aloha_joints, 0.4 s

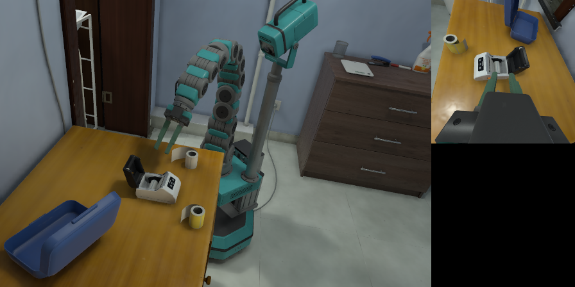R joints -30 -4 3 25 -10 15 -5, 505 223 883, 66 32 -68, 56 -82 15, 26. Torso joints 215. Camera 1010 992 1539, -57 -60 -56, -78 61 14
[-0.521, -0.069, 0.049, 0.436, -0.176, 0.262, -0.090, 0.33, 0.215]

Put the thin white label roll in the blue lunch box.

[-0.523, -0.054, 0.078, 0.425, -0.130, 0.256, -0.035, 0.33, 0.215]
